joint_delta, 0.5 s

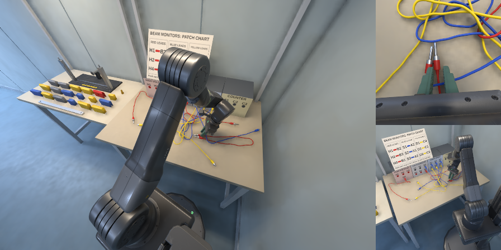R joints 93 55 73 22 66 -131, 53 -521 880, 36 18 -92, 45 -90 0, 18. Torso joints 494. Base. Head -57 50. Camera -130 -68 1531, 35 -54 -77, -84 -54 0

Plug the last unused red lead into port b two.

R501505503501493496500 B500500500
